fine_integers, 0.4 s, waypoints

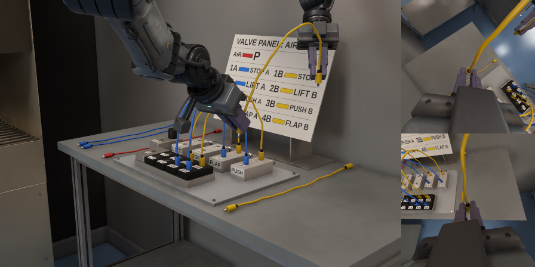R 123 -43 232, 43 62 -66, 82 -58 0, 13. L 303 158 310, 0 -54 -84, -100 0 0, 13. Base. Camera 152 -1045 472, -11 96 -25, 99 11 -1
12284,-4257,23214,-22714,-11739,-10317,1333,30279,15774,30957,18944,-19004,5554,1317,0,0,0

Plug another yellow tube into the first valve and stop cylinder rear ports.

12322,-4231,23186,-22721,-11740,-10311,41,30287,15767,30914,18937,-19019,5523,4,-1534,1534,0
